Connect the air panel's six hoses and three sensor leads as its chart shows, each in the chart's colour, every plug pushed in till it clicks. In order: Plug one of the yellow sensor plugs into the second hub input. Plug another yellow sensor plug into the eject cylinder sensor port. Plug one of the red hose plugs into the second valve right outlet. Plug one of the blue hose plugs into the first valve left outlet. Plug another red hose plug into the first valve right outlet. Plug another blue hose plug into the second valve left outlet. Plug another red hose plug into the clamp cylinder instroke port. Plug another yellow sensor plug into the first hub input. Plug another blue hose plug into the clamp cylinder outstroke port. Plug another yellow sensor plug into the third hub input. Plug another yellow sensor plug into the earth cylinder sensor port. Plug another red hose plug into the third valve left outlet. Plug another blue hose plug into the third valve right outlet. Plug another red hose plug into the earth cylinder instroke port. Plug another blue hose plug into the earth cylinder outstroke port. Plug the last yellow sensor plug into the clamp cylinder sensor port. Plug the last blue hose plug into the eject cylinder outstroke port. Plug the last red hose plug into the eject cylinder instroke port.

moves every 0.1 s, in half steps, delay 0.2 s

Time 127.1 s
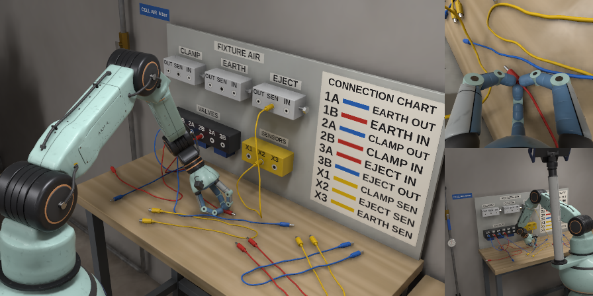C526 R499714574555577468433563539007t500486632i509503633m490504633e445596545

Ri493498495m508497495
R500504498i492497494m508497494
R500502498i491497493m509496494
R500500498i490496492m510496493
R500494498
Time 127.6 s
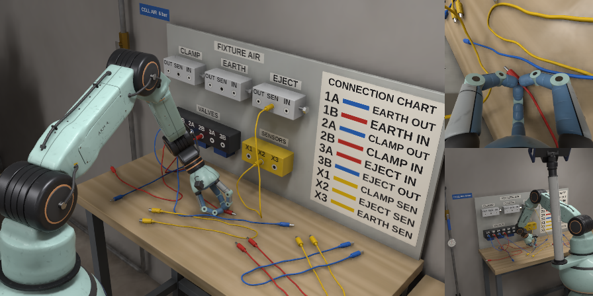C526 R500714574555577468433563539004t500490630i509504633m490504633e445596545

R500486498
R500468500i494499496m507498496
R500456502i494499496
R500468500
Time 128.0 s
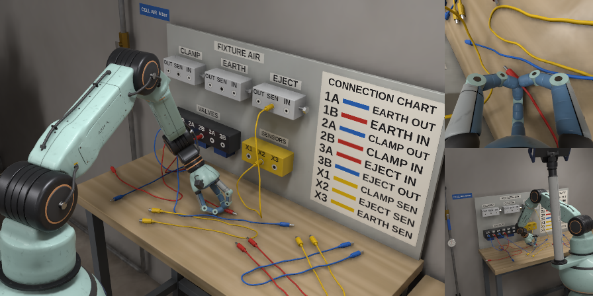C526 R500712573555577468433564539002t500491629i509503632m491503632e445593544

Rt500501500
hold
hold
hold
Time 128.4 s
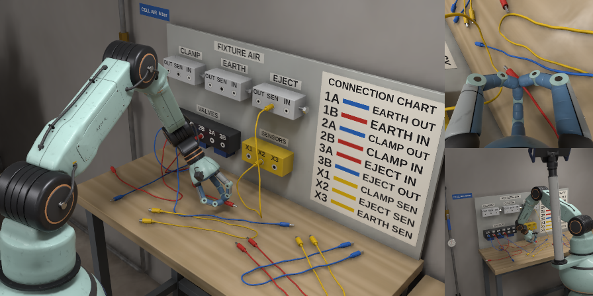C526 R500706574555577468433564539002t500492629i509503632m491503632e444591543

R490456481500498500500i493498496
R481412462500496500500
R471392445500494500500t500502500m508498495
R464396438500492500500i492498494m509497494
R458396439498490500500t500503499i491497494
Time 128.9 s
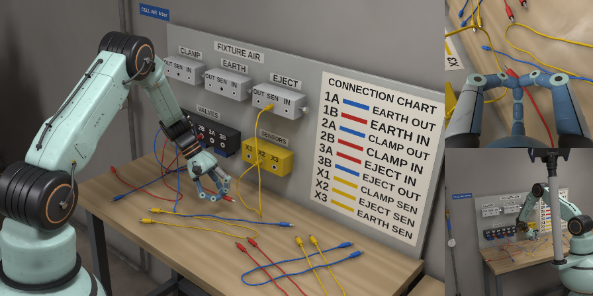C526 R496692567556577470432564537002t500492630i509503632m491503632e440576534

R454396439498488498500t500503498i490496493m510496493
R448394444498486498500
R443396449498484498500t500503499
R434398456498480498500
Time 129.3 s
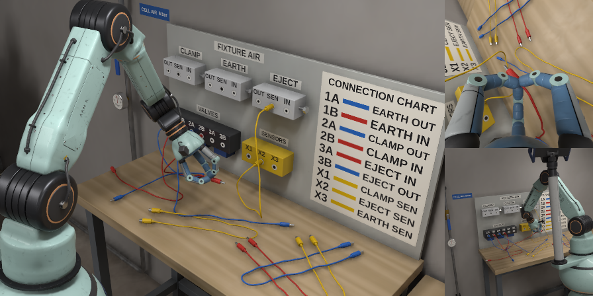C526 R488672556559577475430564531001t500492630i509503632m491503633e430556515

R427402463498476498500
R417406478498470498500
R410410493496466499500
R407422514496460499500
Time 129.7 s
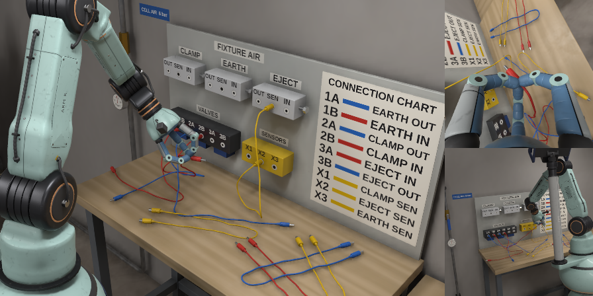C526 R473650547564575485427566519001t500492630i509503633m491503633e418544491

R408432534498456498500
R410448556498452496500
R419464575498450496500
R432478595498450498500
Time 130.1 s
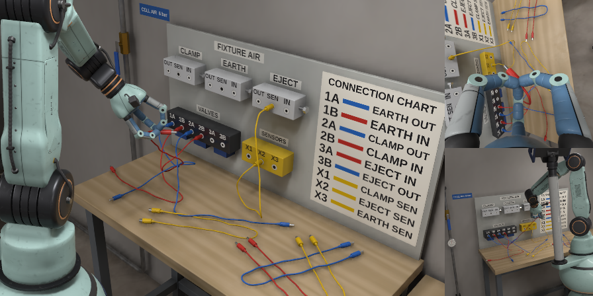C526 R451633554568573507427568492001t500492630i508503633m491503633e415541477

R447490608498454498500
R465500619500458498500
R482508625500460498500
R500512629500464498500
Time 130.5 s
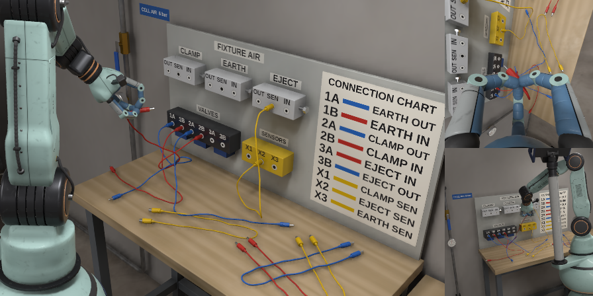C526 R440630573564572525434569469001t500492630i508503633m491503633e414542486

R514512627502470498500
R528512625502474498500
R540512620502478498500
R549512613502482498500
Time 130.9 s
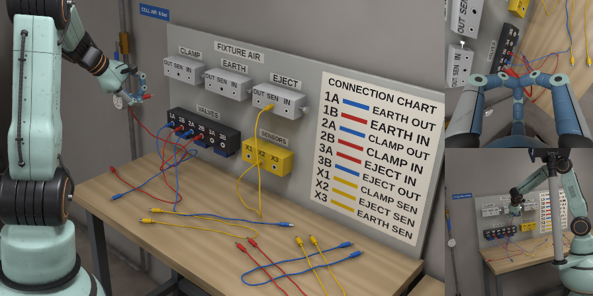C526 R441633601558572539444569454001t500492630i508503633m491503633e414547503

R556510604502486500500
R556506590502490500500
R554502576
R548500560504496498500
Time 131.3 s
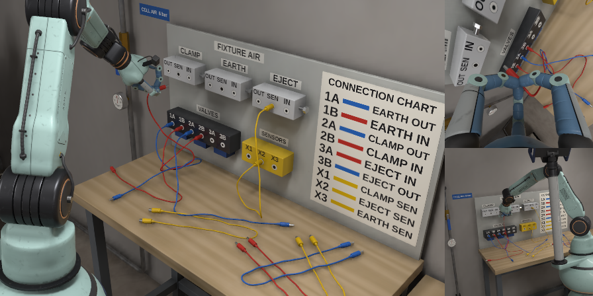C526 R451635624553572545450569448001t500492630i508503633m491503633e417555518

R540500547
R524500527
Ri491497494m509496494
R502500500500500500500t500501500i493497495m508497495
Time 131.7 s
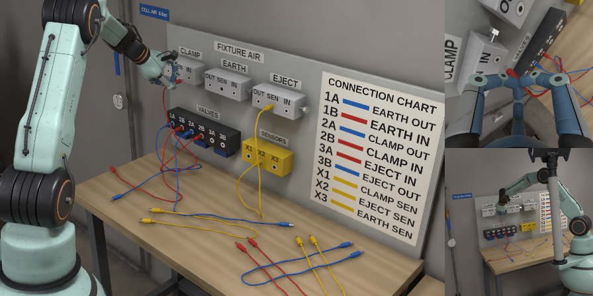C526 R460635636553571546451570448001t500492630i508503633m491503633e420561526

R500498500500500500500
Rt500502500
hold
hold
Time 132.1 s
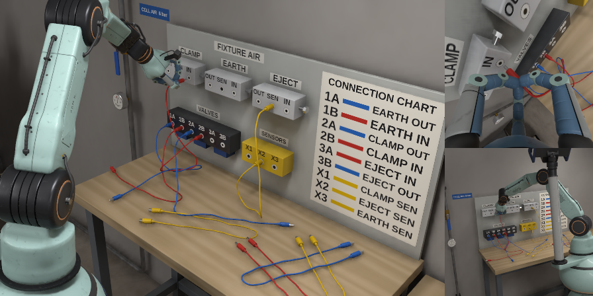C526 R461635636553571546452570448001t500492630i509503633m491503633e420561526

R504498503
R509494507502498498500
hold
R502498502
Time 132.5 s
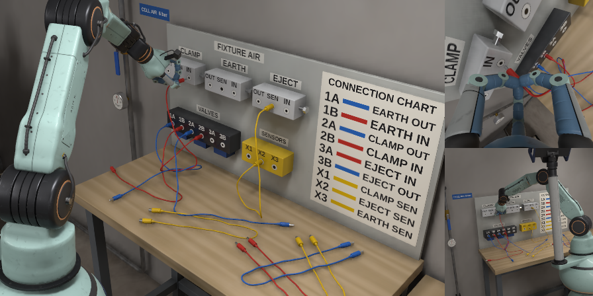C526 R462635637553571547452570448001t500493630i509503633m491504633e420561526

hold
hold
R502500502
R504500503
R505504507
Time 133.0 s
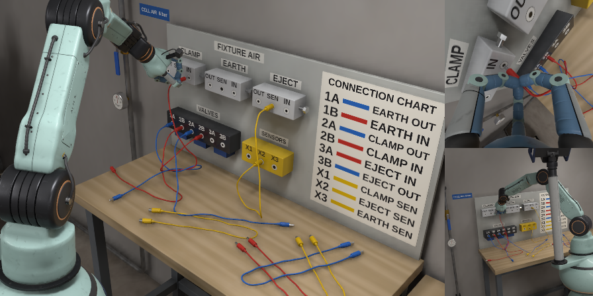C526 R462635637553570547453571448001t500493630i509503633m491504633e420561526

R503506510
R503502508
R504498503
R504498501
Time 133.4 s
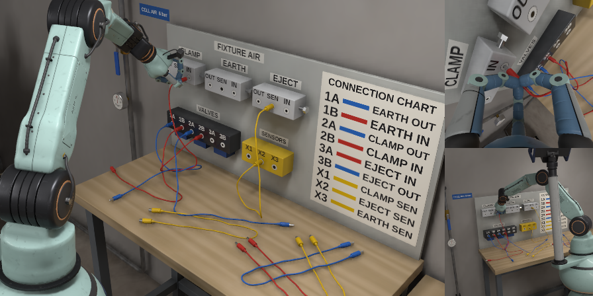C526 R463635639553570547453571448001t500493630i509503633m491504633e421562528

hold
hold
R504500503
R507500507t500503499i491496494m509496494
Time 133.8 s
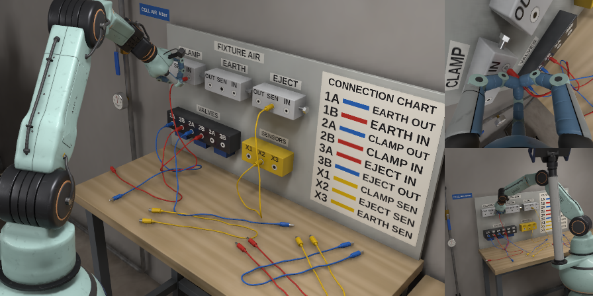C526 R464635639553570547453571448001t500493631i509503633m491504633e421563528

R511502511t500503498i490496493m510495493
R514500514t500504498i489495492m511495492
R514500514m511494492
R514500514
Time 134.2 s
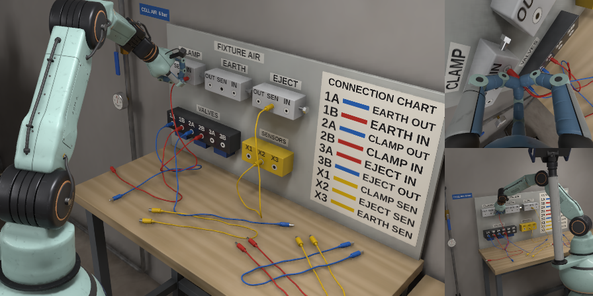C526 R465635641553570547453571448001t500494630i509504633m492505633e421564529

R516502516
R516502516
R516500516
R518502518
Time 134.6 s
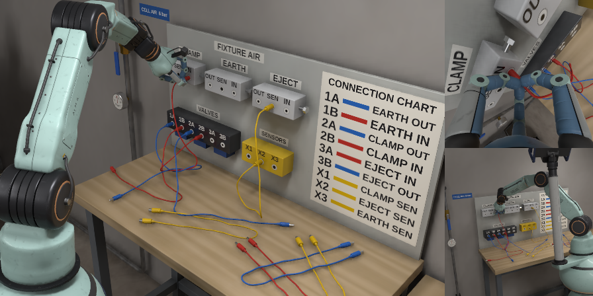C526 R466635642553571547453571447001t500495630i509506633m492507633e422565530

hold
R516502514
R509502507
R504502498
R499502494
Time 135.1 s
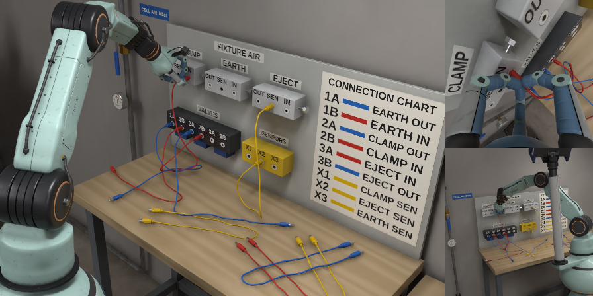C526 R466635642553570547453571447002t500496629i509507633m492508633e422565530

R497502492
R497500492
hold
hold
